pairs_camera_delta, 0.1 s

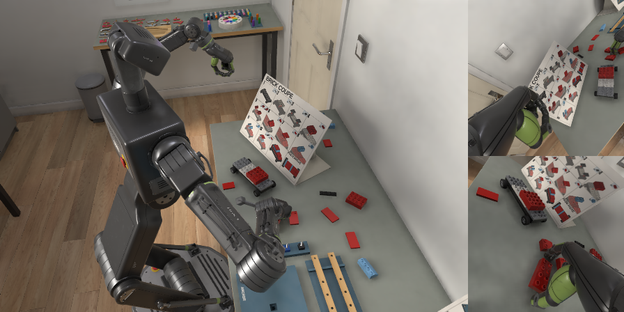R 144 236 1273, 6 74 67, 43 -63 65, 80, tips 15 -1 124, 24 94 126, 6 95 125, -10 40 66, -22 39 59. L -40 -323 1445, 6 74 67, -99 -6 15, 0, tips 17 -42 106, 20 -51 108, 7 -45 64, -10 -42 57, -21 -42 52. Base. Camera 1061, -5 -74 -68

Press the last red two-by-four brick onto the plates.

R: position x=+0 y=+0 z=+0 rotation rx=+0.0 ry=+0.1 rz=+0.0 grip=-3 thumb thumb_x=+0 thumb_y=+3 thumb_z=+0 index index_x=+0 index_y=-2 index_z=+0 middle middle_x=+0 middle_y=-3 middle_z=+0 ring ring_x=+0 ring_y=+0 ring_z=+0 little little_x=+0 little_y=+0 little_z=+0 | L: position x=+0 y=+0 z=+0 thumb thumb_x=+4 thumb_y=-20 thumb_z=-15 index index_x=+4 index_y=+19 index_z=-15 middle middle_x=+0 middle_y=+0 middle_z=+0 ring ring_x=+0 ring_y=+0 ring_z=+0 little little_x=+0 little_y=+0 little_z=+0 | base forward=+0 left=+0 turn_left=+0.0
